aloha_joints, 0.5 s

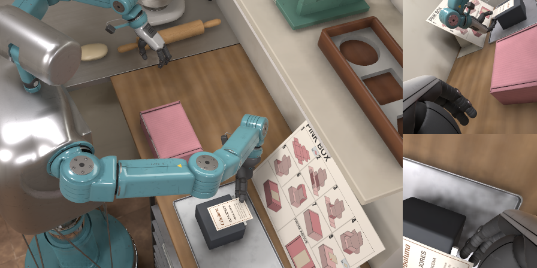R joints 83 28 -101 56 -106 109 156, 453 -383 988, -59 -78 -21, 13 16 -98, 21, tips 15 28 124, 22 65 126, 4 65 126. L joints 79 53 -71 112 86 -63 -3, 457 151 1083, 0 0 -100, -50 87 0, 46, tips 15 -17 125, 21 -77 126, 4 -77 126. Torso joints 380. Base. Camera -78 -854 2353, 34 44 -83, 84 -54 6
[1.384, 0.926, -1.244, 1.958, 1.505, -1.091, -0.058, 0.47, 0.015, -0.017, 0.125, 0.021, -0.077, 0.126, 0.004, -0.077, 0.126, 1.453, 0.490, -1.761, 0.971, -1.850, 1.898, 2.714, 0.22, 0.015, 0.028, 0.124, 0.022, 0.065, 0.126, 0.004, 0.065, 0.126, 0.380, 0.000, 0.000, 0.000]

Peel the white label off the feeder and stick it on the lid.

[1.384, 0.925, -1.244, 1.957, 1.505, -1.091, -0.058, 0.48, 0.015, -0.017, 0.125, 0.021, -0.077, 0.126, 0.004, -0.077, 0.126, 1.453, 0.490, -1.761, 0.971, -1.850, 1.898, 2.715, 0.05, 0.015, 0.036, 0.124, 0.022, 0.053, 0.126, 0.004, 0.054, 0.126, 0.380, 0.000, 0.000, 0.000]
